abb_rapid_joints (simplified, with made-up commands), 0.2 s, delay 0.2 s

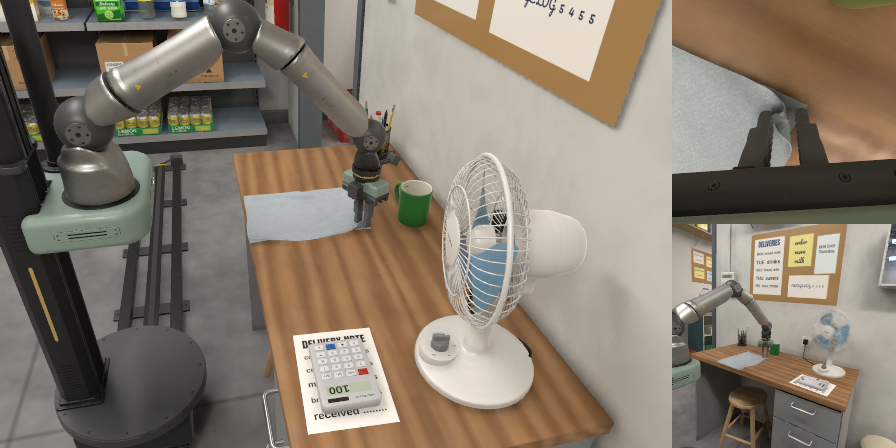R joints 7 53 -4 82 4 45 -41, 638 -100 20, 0 0 -100, 48 -88 0, 20. Torso joints 471. Base. Camera 279 -1102 709, 23 80 -55, 97 -25 4
MoveAbsJ [6.7,52.7,-4.1,82.4,4.3,45.0,-40.9], v10, fine, tool0;
g_MoveTo 19.8;
Set_torso [470.9];
Set_base [0.0,0.0,0.0];

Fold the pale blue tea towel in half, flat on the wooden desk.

MoveAbsJ [8.5,54.9,-4.0,77.9,4.1,47.3,-42.3], v100, fine, tool0;
Set_base [0.0,0.2,0.0];
